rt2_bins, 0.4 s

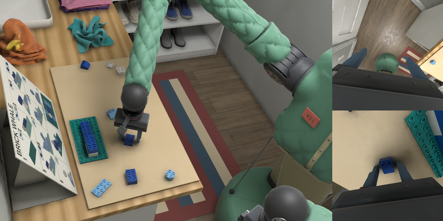R 647 -419 28, 0 0 -100, 67 -74 0, 50. L 719 150 241, 0 0 -100, 0 -100 0, 110. Camera 1238 229 1134, -52 -45 -73, -75 64 14

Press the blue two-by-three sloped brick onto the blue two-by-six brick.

0 128 128 128 128 128 128 231 128 128 128 128 128 128 0
